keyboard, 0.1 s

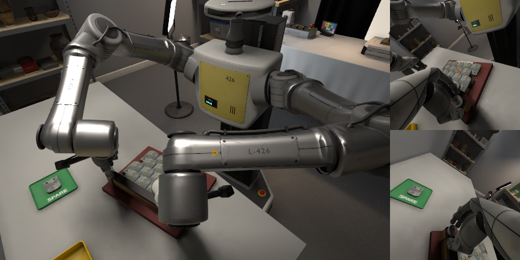R -276 505 435, 0 100 1, -44 -1 90, 33, tips 15 26 134, 26 75 135, 7 75 136, -11 43 71. L -64 506 300, 0 100 0, 45 0 -89, 32, tips 15 -26 134, 26 -75 135, 6 -75 135, -11 -43 71. Base. Camera 589, -2 64 77, 100 4 0

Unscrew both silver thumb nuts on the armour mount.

R> s1 e8 L> e9
